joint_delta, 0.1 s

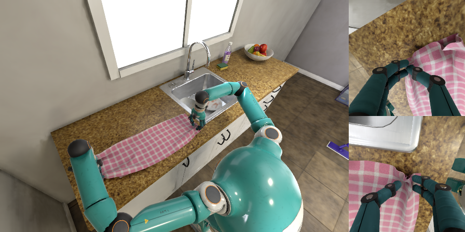R joints 124 56 -68 111 107 -97 -105, 433 -69 943, -2 0 -100, -98 -18 2, 22, tips 0 -20 145, 12 19 146, -12 19 147. L joints 127 103 -87 82 -76 102 -20, 477 522 973, -3 1 -100, 89 -46 -3, 0, tips 0 7 145, 12 -4 146, -12 -3 146. Torso joints 355. Camera 60 463 1722, 49 -45 -74, -64 -77 5

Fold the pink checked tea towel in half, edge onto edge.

R500501501501500500500499t500501500i500499500m500498500 L500500500500500500500501t500473483i500522487m500521487
